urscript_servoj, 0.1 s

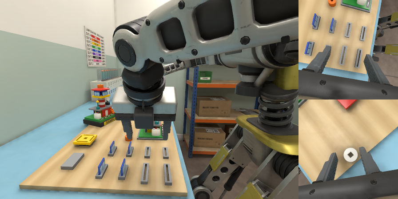R joints 78 78 -95 108 -78 50 -40, 427 -290 54, 23 44 -87, 89 -46 0, 48. L joints 100 74 -107 116 -66 63 -55, 379 230 123, 1 -50 -87, -100 -3 0, 72. Torso joints 380. Base. Camera 349 543 274, 8 -97 -22, -100 -8 0
servoj([1.3528, 1.3534, -1.6534, 1.8781, -1.3637, 0.8761, -0.7059]) # right
rq_move(145) # right
servoj([1.7470, 1.2998, -1.8751, 2.0161, -1.1590, 1.1012, -0.9635]) # left
rq_move(89) # left
set_torso([0.380])
set_base([0.000, 0.000, 0.0000])

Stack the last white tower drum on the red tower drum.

servoj([1.3691, 1.3414, -1.6863, 1.8648, -1.3659, 0.8561, -0.7094]) # right
servoj([1.7477, 1.2995, -1.8746, 2.0160, -1.1582, 1.1021, -0.9632]) # left
set_base([0.000, 0.000, -0.0004])
